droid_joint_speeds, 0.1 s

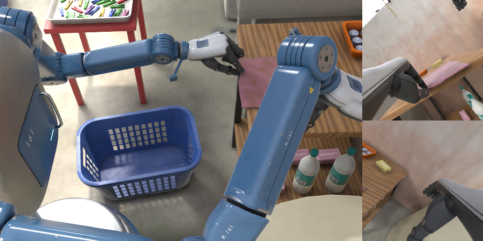R joints 78 12 -56 82 39 -98 51, 863 23 1067, 0 0 -100, 100 0 0, 136, tips 21 -15 175, 30 148 177, 6 149 178, -18 150 173, -40 147 146. L joints -15 33 14 120 21 -27 15, 685 474 816, 70 1 -72, -72 -1 -70, 0, tips 21 -53 177, 24 -72 178, 9 -62 106, -14 -57 94, -30 -55 85. Torso joints 293. Camera 538 -541 1830, -4 61 -79, 100 1 -5

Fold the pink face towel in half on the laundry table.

[0.00, 0.00, 0.00, 0.00, 0.00, 0.00, 0.00, 0.00, 0.000, 0.000, 0.000, 0.000, 0.000, 0.000, 0.000, 0.000, 0.000, 0.000, 0.000, 0.000, 0.000, 0.000, 0.000, 0.00, 0.00, 0.00, 0.00, 0.00, 0.00, 0.00, 1.00, -0.001, -0.013, 0.000, -0.003, -0.009, -0.001, 0.000, 0.000, 0.000, 0.000, 0.000, 0.000, 0.000, 0.000, 0.000, 0.000]
